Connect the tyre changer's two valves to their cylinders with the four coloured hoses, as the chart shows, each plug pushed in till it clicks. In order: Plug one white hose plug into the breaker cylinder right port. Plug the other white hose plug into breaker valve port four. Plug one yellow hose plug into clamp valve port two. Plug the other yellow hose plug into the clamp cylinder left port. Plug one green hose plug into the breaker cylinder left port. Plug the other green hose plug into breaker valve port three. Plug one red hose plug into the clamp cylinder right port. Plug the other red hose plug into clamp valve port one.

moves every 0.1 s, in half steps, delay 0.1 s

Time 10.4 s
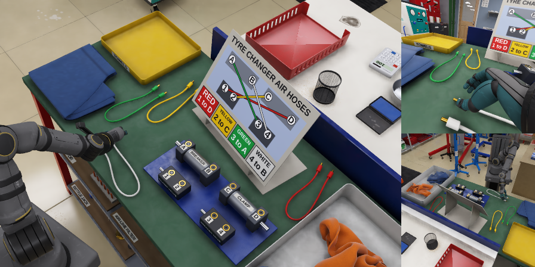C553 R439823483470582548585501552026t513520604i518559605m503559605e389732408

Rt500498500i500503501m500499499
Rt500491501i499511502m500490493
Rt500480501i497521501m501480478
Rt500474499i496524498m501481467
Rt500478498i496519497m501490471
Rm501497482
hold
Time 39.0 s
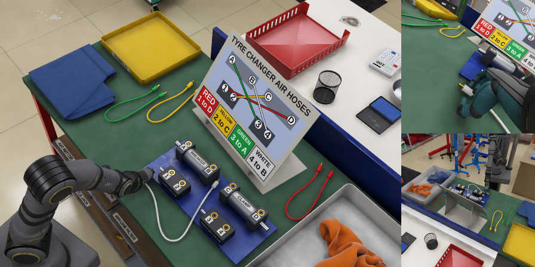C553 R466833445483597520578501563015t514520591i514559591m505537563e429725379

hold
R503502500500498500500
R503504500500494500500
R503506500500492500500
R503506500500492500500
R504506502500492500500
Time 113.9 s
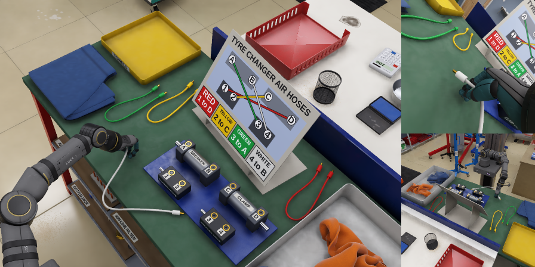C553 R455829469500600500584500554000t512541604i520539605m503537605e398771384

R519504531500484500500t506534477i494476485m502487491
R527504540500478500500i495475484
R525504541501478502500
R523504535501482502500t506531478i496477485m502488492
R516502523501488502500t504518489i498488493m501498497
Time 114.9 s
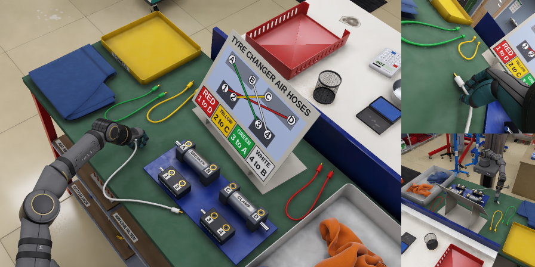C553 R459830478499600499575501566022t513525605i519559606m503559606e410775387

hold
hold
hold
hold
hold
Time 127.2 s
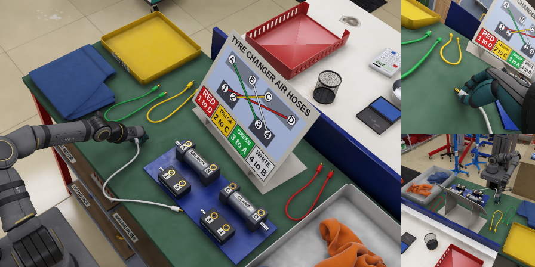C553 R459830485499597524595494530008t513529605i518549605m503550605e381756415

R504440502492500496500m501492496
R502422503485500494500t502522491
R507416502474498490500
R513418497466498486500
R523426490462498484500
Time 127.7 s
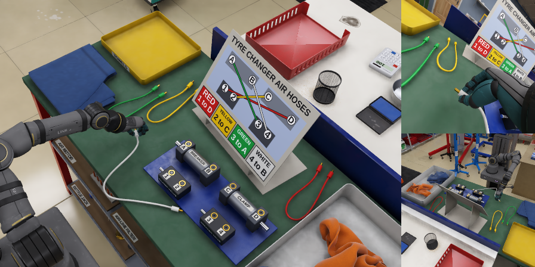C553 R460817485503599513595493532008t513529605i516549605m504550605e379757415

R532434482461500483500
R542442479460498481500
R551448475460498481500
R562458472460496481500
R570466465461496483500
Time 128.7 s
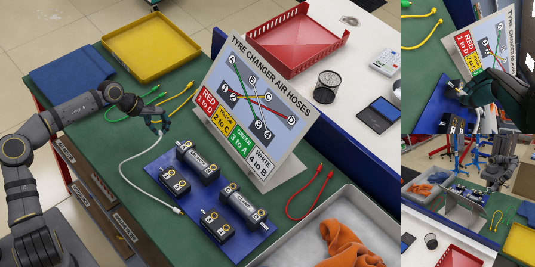C553 R482802473525590463591491540008t513529605i516549605m504549605e390763422

R591500454459494484500
R590502452459494484500
R590504452460494485500e548514516
R588506453460492485500
R586506455460492485500e551508510
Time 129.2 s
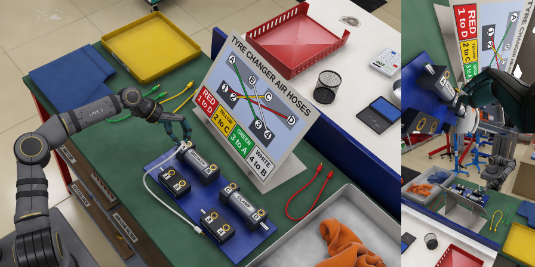C553 R502802462536572440589493546008t513529605i516549605m504549605e401767426

R583508457459492487500
R577508459459492487500e549512507
R570512463459492487500e543516507
R561516467459492487500e538518506
R552522472459492487500
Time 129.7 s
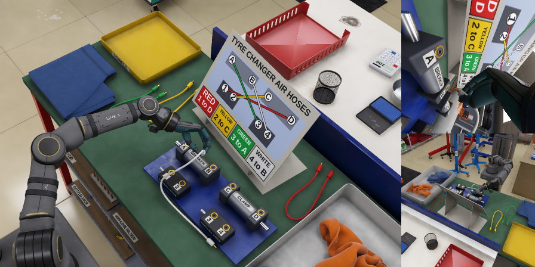C553 R515803455544552427586498551008t513529605i516549605m504549605e409769428

R544524478460492488500e528528506
R534528481467494490500
R526526487477496493500e520518502
hold
R509510495493498498500
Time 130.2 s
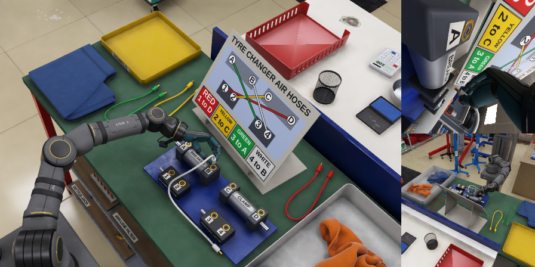C553 R523807451550531419584504554008t513529605i516549605m504549605e414774429

hold
hold
Rt500522491i501486494
hold
hold
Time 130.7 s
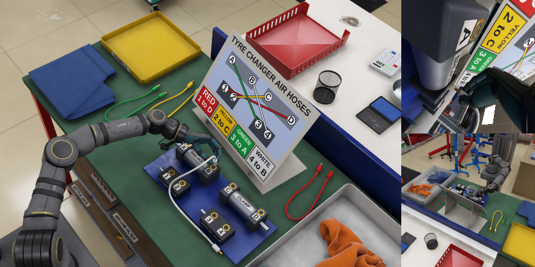C553 R524808450551529419584505554008t513529605i519548605m504549605e415775429

Rt501522491i498488495
hold
hold
hold
hold
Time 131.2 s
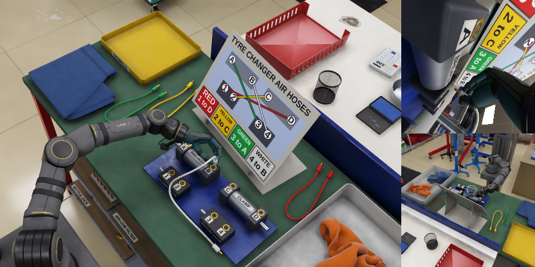C553 R523808450551529419584505554007t512529604i517549605m504549605e415775429

hold
hold
hold
hold
hold
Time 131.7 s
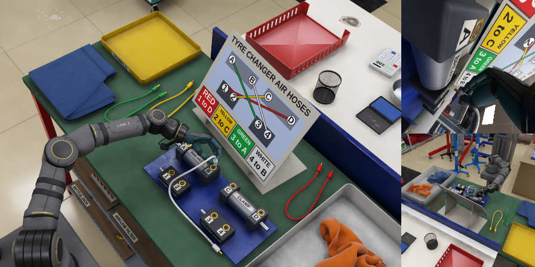C553 R523808450551529419584505554006t512530604i517548605m504549605e415775429

hold
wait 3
R497502502496500498500
R494506505492500493500
R492508506491500492500e498516501
R495510504
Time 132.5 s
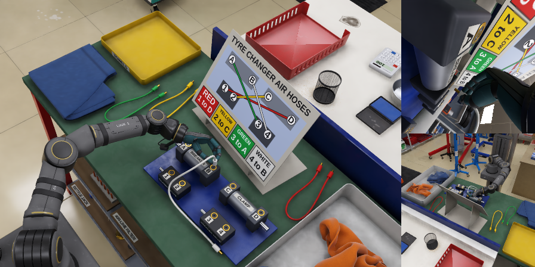C553 R523809451551525418584505554006t512530604i517548605m504549605e415776429

R498510501t503520492m500492496
R502508499e507494499
R502510499
R502510499
R502512499t502514493i500491496m500497499e507496499
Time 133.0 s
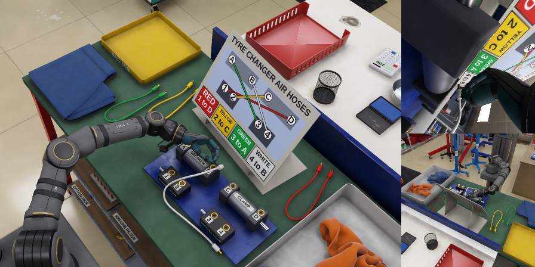C553 R522810451552523418584504554000t513538602i517545604m504544602e416776429

R503512500t502513494i500490496
R502498499t500497503i501500502m500501503e500500500
Ri500499502m500500503
R500492497t500499502i500496501m500498502
Rt500503499i499495498m500499500
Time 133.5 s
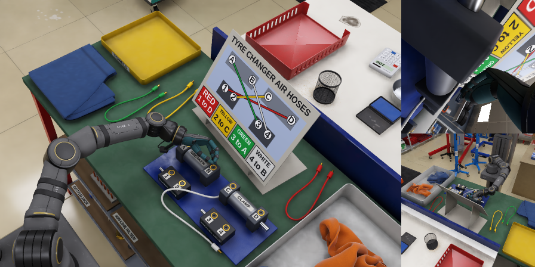C553 R523811451552523418584504554000t513536604i518546606m504544605e416776429

Rt501513495i499489496m500496498
Rt502514495i499490496m500496498
Rt503519492i499488495m500494497
Rt503513495i499493497m500496498
Rt504513495i500493497
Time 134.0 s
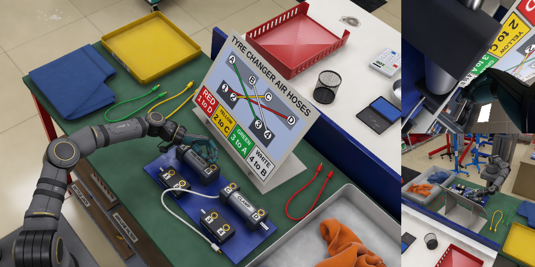C553 R522811451552523418584504554000t510537604i517540604m503542605e416776429

hold
Rt504512496i499495498m501497499
Rt503507498i499499500m501498500
Rt503506498
Rt504509497i500496498m500497498
Rt503508497i500496498m500497498
Rt503509497i499495498
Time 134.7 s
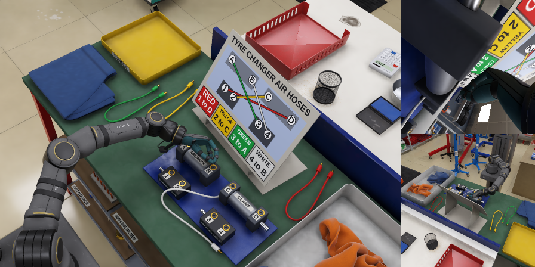C553 R522811451552523418584504554000t510537604i518540605m503542605e416776429

Rt503508498i499497499
Rt503511496i499495498m500497498
Rt503510496i500496498
Rm500497499
Rt504515494i499490496m501495498
Rt505521491i498487494m501493497
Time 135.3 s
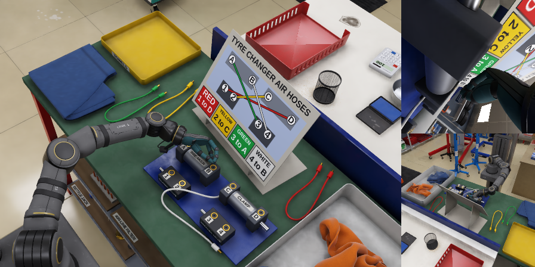C553 R522811451552523418584504554000t511538604i518541605m503543605e416776429

Rt504518492i498488494
Rt503504499i499497499m500497499
Rt503507497i499496498m501495498
Rt503509496i498494497
Rt503507497i499495498m501495498
Rt504512495i499492497m500494497
Rt504513494i499491496m500493496
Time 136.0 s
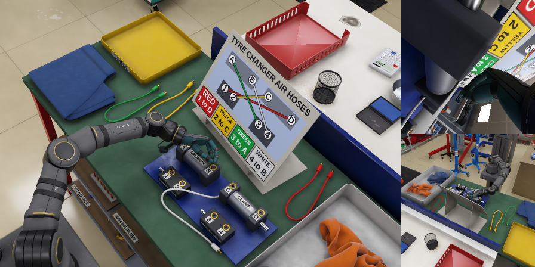C553 R522811451552523418584504554000t510540603i518540605m504544606e416776429

Rt504509497i499494498m500494497
Rt503507498i500496499m501495498
Rt504510496i500494497m501494497
Rt503502499i500499499m501497498
Rt503497501i500503501m500498499
Rt503501500i500502501
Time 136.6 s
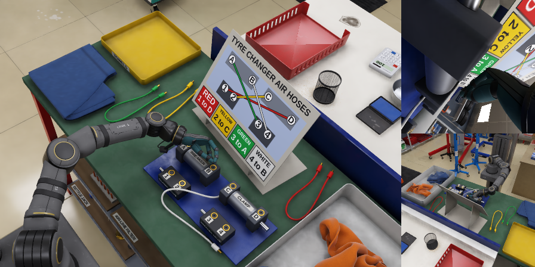C553 R522811451552523418584504554000t510539604i518538604m503543606e416776429

Rt503506498i500498499m500496498
Rt504507498
Rt504509497i499495498m501495497
Rt504513495i498493497m501493497
Rt504511495m501494497
Rt503505498i500497499m500495498
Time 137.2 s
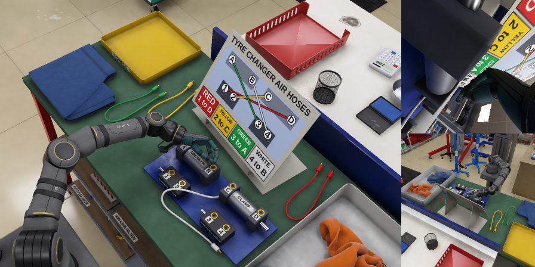C553 R522811451552523418584504554000t510541603i517539604m503544606e416776429

Rt504506498i501496498
Rt504508497m501494497
Rt504507497m501495497
Rt504511496i499494498m501494497
Rt504513494i498492496m501492496
hold
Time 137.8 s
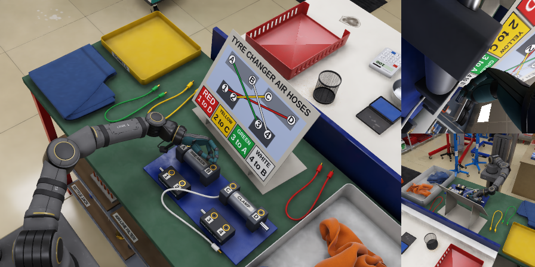C553 R522811451552523418584504554000t510541603i518539604m503544606e416776429

Rt504509496i499494497m500493496
Rt506512495i501493497
Rt506513495i501492497m500491495
Ri501493497
Rt505509497i501495498m502493497
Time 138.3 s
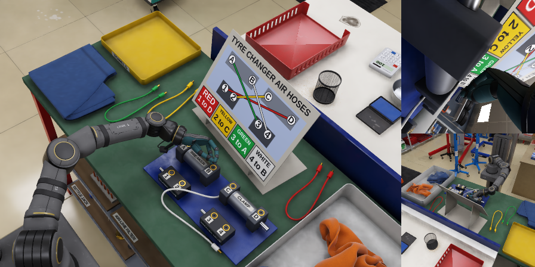C553 R522811451552523418584504554000t509541603i517538604m502544606e416776429

Rt504501500i501501500m502496498
Rt503496502i500505502m501498499
hold
Rt503497501
Rt503499500i500501500
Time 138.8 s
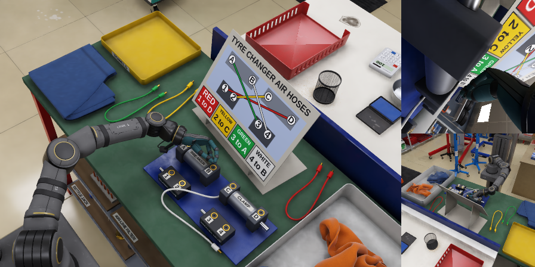C553 R522811451552523418584504554000t510540604i518540605m503544607e416776429

Rt503500500m501497498
Rt503506498i499497499m501495497
Rt504512495i499493497m501492496
Rm500493496
Rt503506498i499496499m500494497
Rt503506498
Rt503498501i500502501m501497499
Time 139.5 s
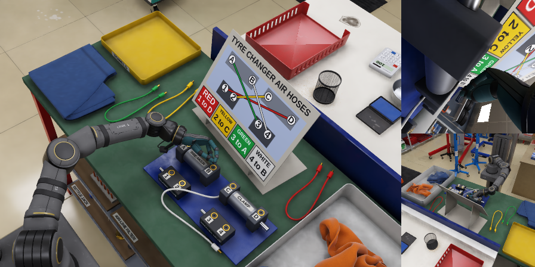C553 R522811451552523418584504554000t510540603i517539604m503544607e416776429

Rt503502500i500499500m501496498
Rt503502500i500499500
Ri500499500
Rt503501500
Rt503500500i500501500m500496498
Rt503502499i500499500
Rt503505498i499497499m501495497
Rt504508497i499495498m501494497
Rt503505498i499497498m501495497
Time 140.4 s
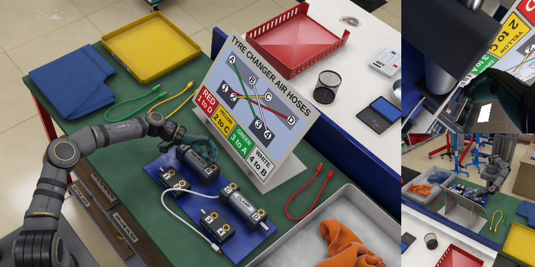C553 R522811451552523418584504554000t510541603i518539604m503544606e416776429

Rt503503499i500498499m500495498
Rt504508497i499495498m500493497
Rt504511495i499493497m501492496
Rt504507497i499496498m501494497
Rt504503499i500498499m501495497
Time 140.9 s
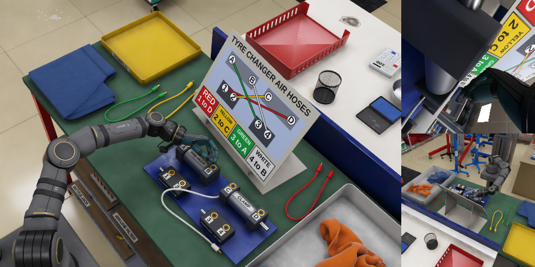C553 R522811451552523418584504554000t510541603i517538604m503544606e416776429

Rt504509497i500495498m500494497
Rt504511495i500494497m501493496
R500494500t504509497i499495498m501494497
R500478500504504499500t503496500i500506501m500504499e505480496
R498456501510506500500t502479502i501520502m500512500
R497430502517512499500t503475502i501524502m500519499
R495422504523516500500t503474502i501520501
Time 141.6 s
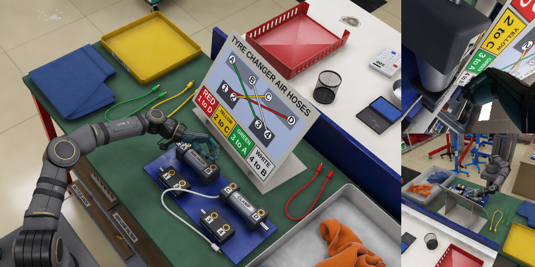C553 R522807452550526417585502553004t511533604i518548605m503551606e416774429

R494438505527520499500i499513499m500511499
R488462501532524498500t500493500
R483480498534526498500
R477488490536528500500i500501500
R470492485536526500500
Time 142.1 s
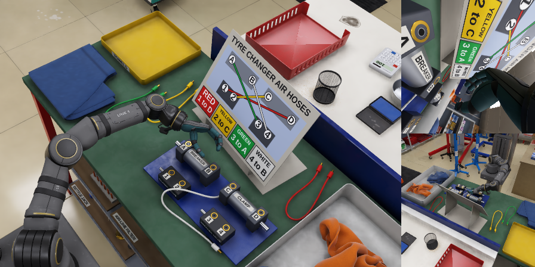C553 R520798452539541418592493539040t512513605i517566605m503566605e419768427

R464494477536526500500
R457494475536526497500e473466491
R454494470536528497500
R451494470537528499500
R450494468536528500500
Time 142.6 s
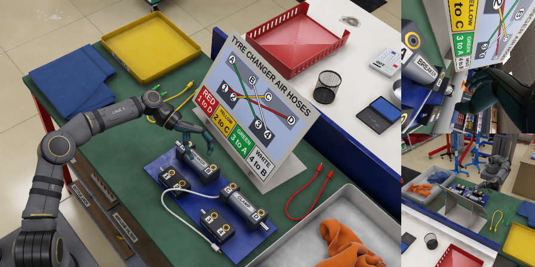C553 R510798448524562425597484518040t512513605i518565605m503566605e414762425

R450496466536526500500
R451498467536526500500
R452498469536526500500
R455496469536528500500
R455498472534528498500
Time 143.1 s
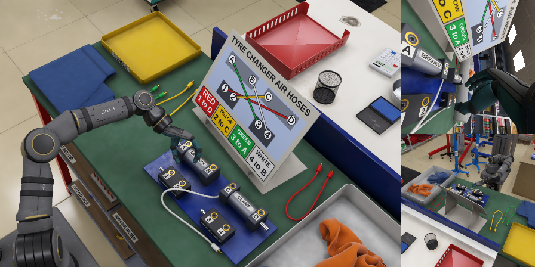C553 R500798442513579439598481496040t512513605i518565605m503566605e406754422

R455498472534528498500
R455500475536528500500
R456500473536526500500
R455502475537526499500
R455504475537526499500
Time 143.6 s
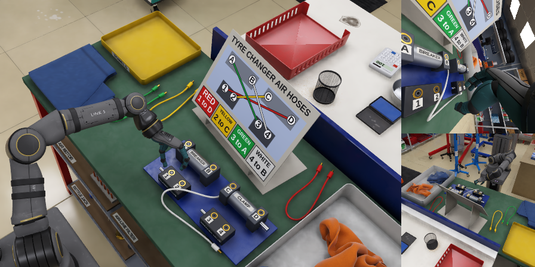C553 R491798438504591458595484475040t512513605i518565605m503566605e399748417

R453506476536528500500
R456508476536528500500
R455510475534528498500
R456510473534526498500
R453510473536526500500
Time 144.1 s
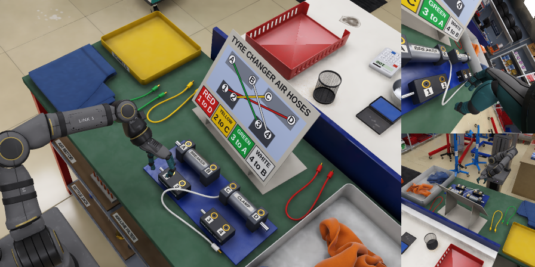C553 R482800434500598481589491455040t512513605i518565605m503566605e392743411

R455510475533524500500
R461510480528522500500
R470508485521518501500
R484504490513510500500
hold
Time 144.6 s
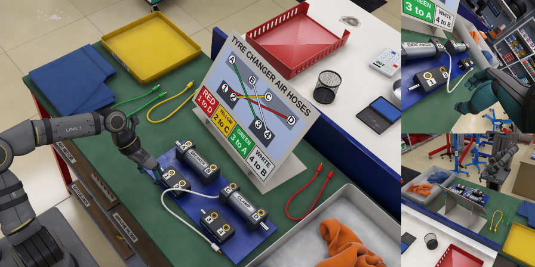C553 R475802432499600499582500443040t512513605i518565605m503566605e386740405

hold
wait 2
R509504498500504500500t500501500i500499500m500499500
R517512499500508500500
R532524498500516500500
R540534496500520500500
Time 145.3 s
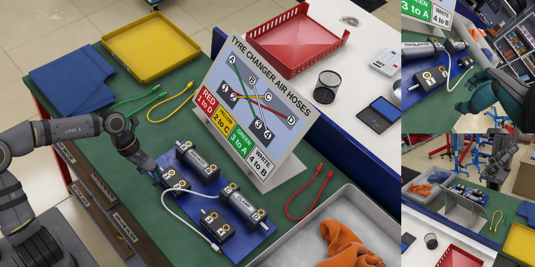C553 R475803431500600500581501441039t512514605i518565605m503565605e386740405

R545544495500524500500
R542550498500526500500
R536556497500528500500
R529562498500528500500
R520566499
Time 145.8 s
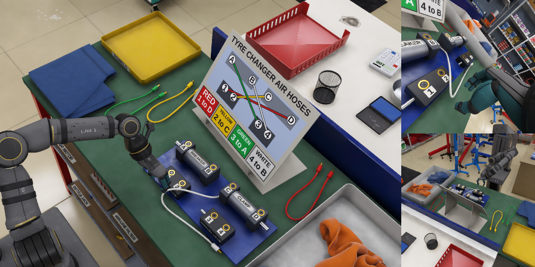C553 R482811431500600500570500429039t512514605i518565605m503565605e393746414

R513566500502512499500
R506556501
R503544500
R502528499
hold
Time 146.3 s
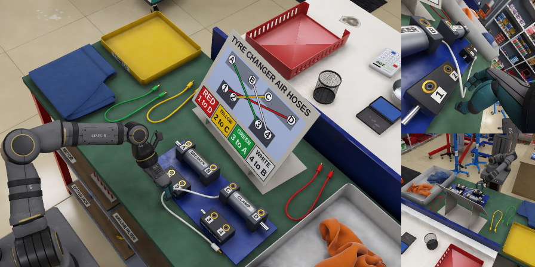C553 R484823431500600500564500423039t512514605i518565605m503565605e397753420

hold
hold
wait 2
R503504500
R503508500
R501514502
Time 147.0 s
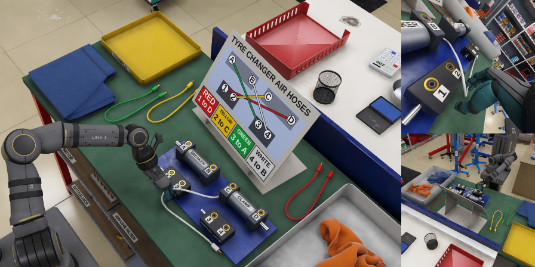C553 R484824431500600500564500423039t512514605i518565605m503565605e397753420

R500514500
R502516499
R502514499
R503510498
R502506499
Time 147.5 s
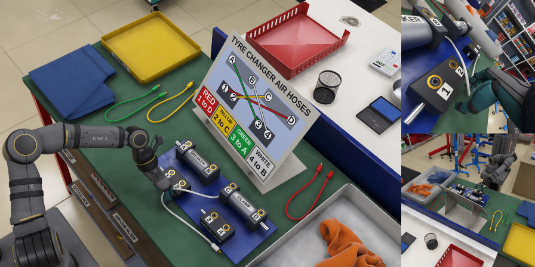C553 R484827431500600501564500423039t512514605i518565605m503565605e397754421

hold
hold
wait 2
Rt500504500i500497500m500497500
Rt500505500i500496500m500495500
Rt500505500i500496500
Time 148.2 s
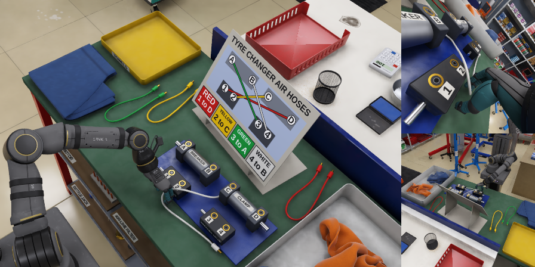C553 R484828431500600500564500423035t512516605i517563605m503563605e397755421

Rt500505500i500496500m500495500
Rt500505500i500496500m500495500
Rt500505500i500496500m500495500
Rt500505500i500496500m500495500
Rt500505500i500496500m500495500
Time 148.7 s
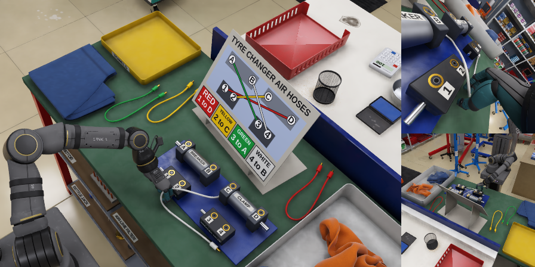C553 R484828431500600501564500423020t513524605i517556605m503555605e397755421

Rt500505500i500496500m500495500
Rt500505500i500496500m500495500
Rt500505500i500496500m500495500
Rt500505500i500496500m500495500
Rt500506500i500496500m500495500
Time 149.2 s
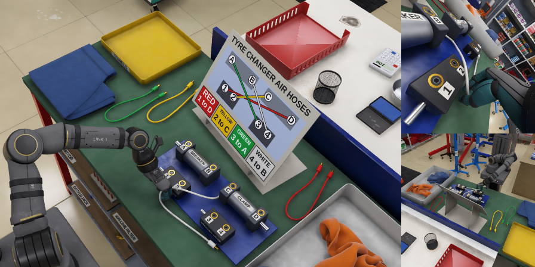C553 R484828431500600501564500423007t513530605i517550605m503548606e397755421

Rt500506499i500496500m500494499
Rt500507499i500496500m500493499
Rt500507499i500495500m500493499
Rt500505500i500495500
Rt500501499i500495499m501498498
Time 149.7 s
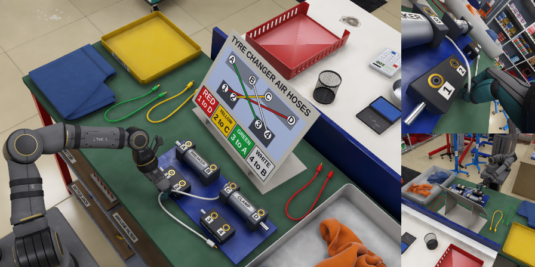C553 R484828431500600500564500423000t513534606i517545606m503545607e397755421

Ri500494499m501498498
hold
Rt500503499i500496499
Rt501509498i500498499m500496498
Rt501514496i499496498m500494497
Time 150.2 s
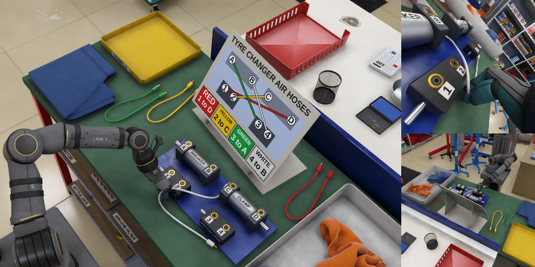C553 R484828431500600500564500423000t512532605i518541605m503545606e397755421

Rt502519493i499492496m501492496
hold
hold
hold
hold
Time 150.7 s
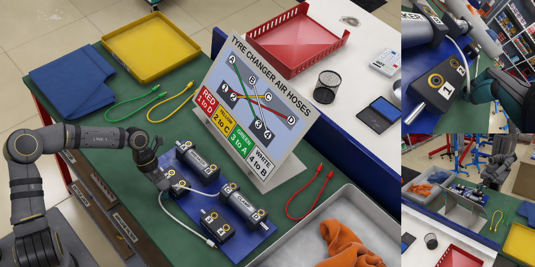C553 R484828431500600500564500423000t513534605i518539604m504545606e397755421

R502488496
R503476495
R505456491503500500500
R506444488
R509434485503500498500
R510430484t502517494
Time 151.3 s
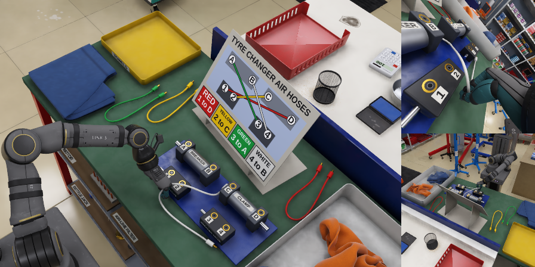C553 R485823430500600501564501423000t512534605i518539604m504544606e397752419

R511428481503500498500
R511430481505502496500
R514430479505500493500
R517432476505500493500
R520432474505500493500
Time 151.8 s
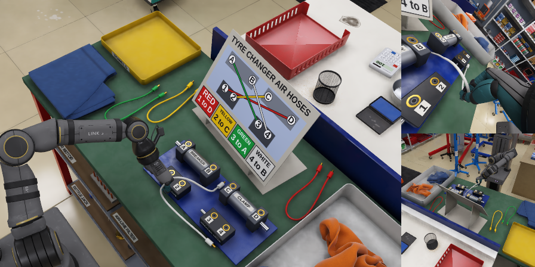C553 R487809427503600504563501423000t512535605i518539604m504543606e395746415

R525432473505500493500
R526432472507500492500
R526432472507500492500
R525432473507500492500
R521432475507502492500
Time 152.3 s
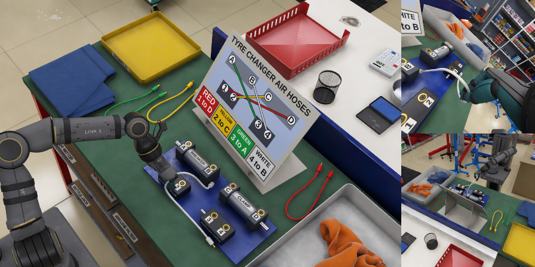C553 R491796422507599508564501423000t512535605i518539604m504543605e395741411

R517432479507502492500
R512430483507500492500
R509428488507500492500
R506428488507500492500
R504428492505500491500
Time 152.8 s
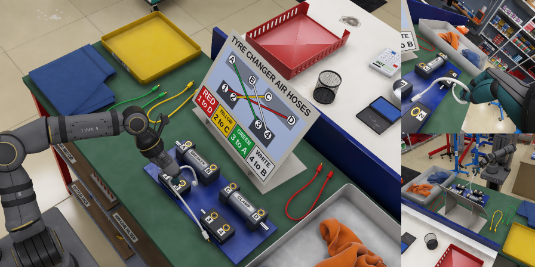C553 R494781418513598513563502423000t512535605i518539604m504542605e395737406

R502428493505500491500
R503428495507500492500
R503426495508500491500
R503426495508500491500
R503428495507500492500
